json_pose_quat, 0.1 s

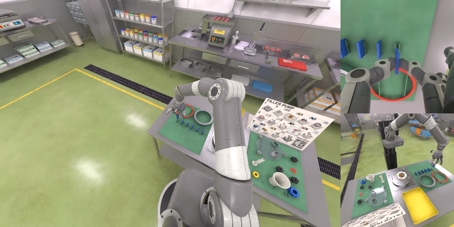R 582 371 98, 0 0 -100, 9 100 0, 1, tips 0 -13 176, 30 98 176, 0 11 178, -30 97 176. Base. Camera 8 188 910, 55 25 -80, 41 -91 0
{"arm": {"position": [0.582, 0.371, 0.098], "rotation": [0.002, 0.047, 0.999, 0.002], "gripper": 0.001, "thumb": [0.000, -0.013, 0.176], "index": [0.030, 0.098, 0.176], "middle": [0.000, 0.011, 0.178], "ring": [-0.030, 0.097, 0.176]}, "base": [0.000, 0.000, 0.000]}

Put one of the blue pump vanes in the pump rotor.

{"arm": {"position": [0.582, 0.357, 0.125], "rotation": [0.002, 0.038, 0.999, 0.002], "gripper": 0.000, "thumb": [0.000, -0.004, 0.172], "index": [0.030, 0.098, 0.175], "middle": [0.000, -0.003, 0.171]}}
